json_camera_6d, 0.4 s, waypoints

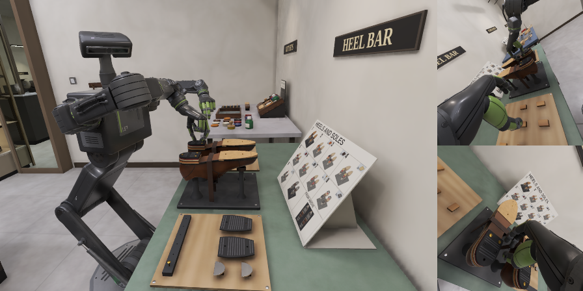R -83 -29 940, 3 99 14, 99 -1 -11, 17, tips 15 33 124, 25 67 127, 6 61 125, -10 40 66, -21 39 60. L -67 -145 1226, 13 99 -1, -22 4 97, 67, tips 15 -6 124, 24 -88 126, 7 -87 126, -10 -41 66, -22 -39 59. Base. Camera 1285, -4 -95 -32
{"right": {"position": [-0.083, -0.029, 0.940], "rotation": [0.103, -0.139, 0.985, 0.994, -0.013, -0.105], "gripper": 0.017, "thumb": [0.015, 0.033, 0.124], "index": [0.025, 0.067, 0.127], "middle": [0.006, 0.061, 0.125], "ring": [-0.010, 0.040, 0.066], "little": [-0.021, 0.039, 0.060]}, "left": {"position": [-0.067, -0.145, 1.226], "rotation": [-0.966, 0.121, -0.227, -0.223, 0.040, 0.974], "gripper": 0.067, "thumb": [0.015, -0.006, 0.124], "index": [0.024, -0.088, 0.126], "middle": [0.007, -0.087, 0.126], "ring": [-0.010, -0.041, 0.066], "little": [-0.022, -0.039, 0.059]}, "base": [0.000, 0.000, 0.000]}

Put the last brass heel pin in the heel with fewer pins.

{"right": {"position": [-0.101, 0.013, 0.794], "rotation": [0.102, -0.140, 0.985, 0.994, -0.011, -0.104], "gripper": 0.015, "thumb": [0.015, 0.033, 0.124], "index": [0.023, 0.061, 0.125], "middle": [0.006, 0.062, 0.125], "ring": [-0.010, 0.040, 0.065], "little": [-0.021, 0.039, 0.060]}, "left": {"position": [-0.068, -0.145, 1.225], "rotation": [-0.966, 0.122, -0.226, -0.223, 0.040, 0.974], "gripper": 0.066, "thumb": [0.015, -0.007, 0.124], "index": [0.024, -0.088, 0.126], "middle": [0.007, -0.088, 0.126], "ring": [-0.010, -0.041, 0.066], "little": [-0.021, -0.040, 0.059]}, "base": [0.000, 0.000, 0.000]}
